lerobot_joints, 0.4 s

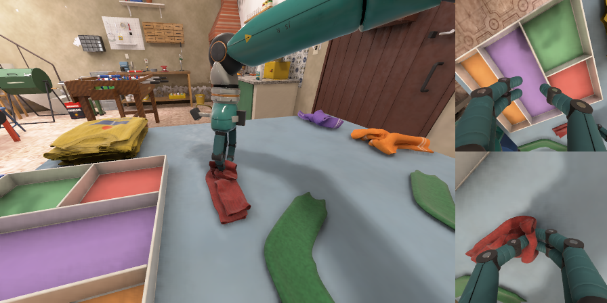R joints 89 36 -89 68 -79 73 -103, 527 -96 24, -10 7 -99, 86 -49 -13, 6, tips 0 -11 143, 12 11 145, -12 12 145. L joints 120 71 -119 113 -72 61 24, 420 241 143, 0 0 -100, 87 -50 0, 27, tips 0 23 146, 12 -22 147, -12 -22 147. Torso joints 481. Base. Head -14 29. Camera 196 -23 243, 85 -22 -48, -25 -97 0
{"right_j1.pos": 89.4, "right_j2.pos": 36.0, "right_j3.pos": -88.6, "right_j4.pos": 67.8, "right_j5.pos": -78.6, "right_j6.pos": 73.1, "right_j7.pos": -102.7, "right_grip.pos": 4, "right_thumb_x.pos": 0.0, "right_thumb_y.pos": -11.2, "right_thumb_z.pos": 143.0, "right_index_x.pos": 11.5, "right_index_y.pos": 11.2, "right_index_z.pos": 145.2, "right_middle_x.pos": -11.5, "right_middle_y.pos": 11.7, "right_middle_z.pos": 145.2, "left_j1.pos": 120.2, "left_j2.pos": 70.6, "left_j3.pos": -119.1, "left_j4.pos": 113.2, "left_j5.pos": -71.7, "left_j6.pos": 60.7, "left_j7.pos": 24.1, "left_grip.pos": 22, "left_thumb_x.pos": 0.0, "left_thumb_y.pos": 22.8, "left_thumb_z.pos": 145.5, "left_index_x.pos": 11.5, "left_index_y.pos": -21.8, "left_index_z.pos": 146.5, "left_middle_x.pos": -11.5, "left_middle_y.pos": -21.8, "left_middle_z.pos": 146.6, "t1.pos": 480.9, "forward.pos": 0.0, "left.pos": 0.0, "turn_left.pos": 0.0, "pan.pos": -14.4, "tilt.pos": 28.6}

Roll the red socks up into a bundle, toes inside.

{"right_j1.pos": 92.5, "right_j2.pos": 40.2, "right_j3.pos": -90.4, "right_j4.pos": 81.1, "right_j5.pos": -85.1, "right_j6.pos": 70.4, "right_j7.pos": -98.8, "right_grip.pos": 0, "right_thumb_x.pos": 0.0, "right_thumb_y.pos": -7.2, "right_thumb_z.pos": 142.0, "right_index_x.pos": 11.5, "right_index_y.pos": 8.7, "right_index_z.pos": 144.2, "right_middle_x.pos": -11.5, "right_middle_y.pos": 8.8, "right_middle_z.pos": 144.0, "left_j1.pos": 120.1, "left_j2.pos": 70.6, "left_j3.pos": -119.1, "left_j4.pos": 113.1, "left_j5.pos": -71.7, "left_j6.pos": 60.7, "left_j7.pos": 24.1, "left_grip.pos": 22, "left_thumb_x.pos": 0.0, "left_thumb_y.pos": 22.9, "left_thumb_z.pos": 145.5, "left_index_x.pos": 11.5, "left_index_y.pos": -21.9, "left_index_z.pos": 146.5, "left_middle_x.pos": -11.5, "left_middle_y.pos": -21.6, "left_middle_z.pos": 146.5, "t1.pos": 481.1, "forward.pos": 0.0, "left.pos": -0.1, "turn_left.pos": 0.0, "pan.pos": -14.4, "tilt.pos": 28.6}
